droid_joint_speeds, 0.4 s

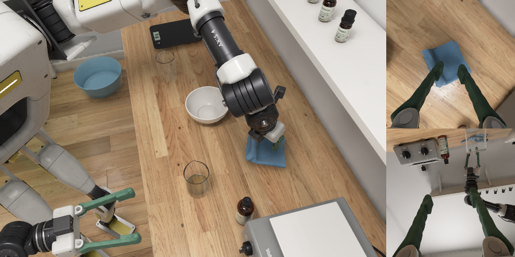R joints 42 29 -47 135 0 -34 30, 513 6 191, 70 72 -2, -72 70 0, 90. L joints 138 24 -133 76 -73 9 35, 676 418 74, 8 36 -93, 98 -22 0, 35. Torso joints 452. Camera 792 -105 828, -36 48 -80, 85 53 -6

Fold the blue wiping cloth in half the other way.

[0.00, 0.00, 0.00, 0.00, 0.00, 0.00, 0.00, 0.27, 0.09, 0.50, 0.16, 0.60, 0.19, -0.49, -0.98, 0.72, 0.000]
